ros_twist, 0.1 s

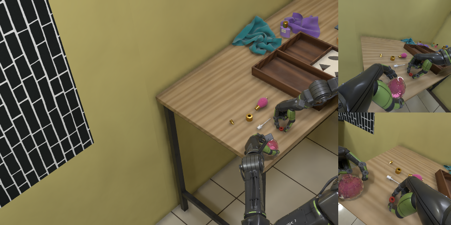R 518 -85 15, -5 31 -95, 99 15 0, 8, tips 16 30 124, 16 61 126, 6 44 66, -10 42 59, -22 41 54. L 478 33 35, -13 -78 -62, -99 17 0, 59, tips 15 -9 124, 24 -83 125, 6 -85 125, -10 -43 56, -22 -41 52. Base. Camera -341 1044 1484, 59 -42 -69, -66 -74 -12

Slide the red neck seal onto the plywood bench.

right_twist: {linear: {x: 0.000, y: 0.000, z: 0.000}, angular: {x: 0.00, y: 0.00, z: 0.00}}
right_gripper: {position: 0.009}
right_thumb: {thumb_x: 0.000, thumb_y: 0.000, thumb_z: 0.000}
right_index: {index_x: 0.000, index_y: 0.000, index_z: 0.000}
right_middle: {middle_x: 0.000, middle_y: 0.000, middle_z: 0.000}
right_ring: {ring_x: 0.000, ring_y: 0.000, ring_z: 0.000}
right_little: {little_x: 0.000, little_y: 0.000, little_z: 0.000}
left_twist: {linear: {x: 0.000, y: 0.000, z: 0.000}, angular: {x: 0.00, y: 0.00, z: 0.00}}
left_gripper: {position: 0.061}
left_thumb: {thumb_x: 0.000, thumb_y: 0.000, thumb_z: 0.000}
left_index: {index_x: 0.000, index_y: 0.000, index_z: 0.000}
left_middle: {middle_x: 0.000, middle_y: 0.000, middle_z: 0.000}
left_ring: {ring_x: 0.000, ring_y: 0.005, ring_z: 0.037}
left_little: {little_x: 0.010, little_y: 0.013, little_z: 0.036}
cmd_vel: {linear: {x: 0.000, y: 0.000}, angular: {z: 0.00}}
